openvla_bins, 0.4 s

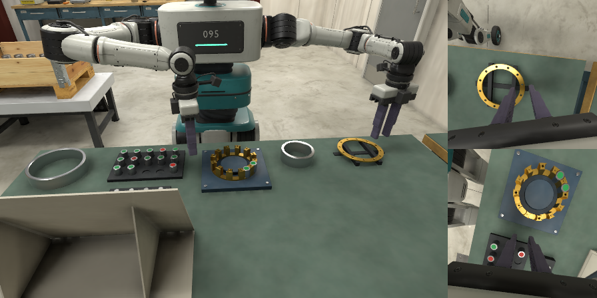R -95 -4 856, 3 84 54, 20 53 -83, 29. L 514 -51 936, 1 84 55, 95 -18 25, 34. Base. Camera 1405, -2 -84 -55

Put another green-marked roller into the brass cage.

87 125 145 128 149 143 57 128 128 128 128 128 128 68 128 128 128
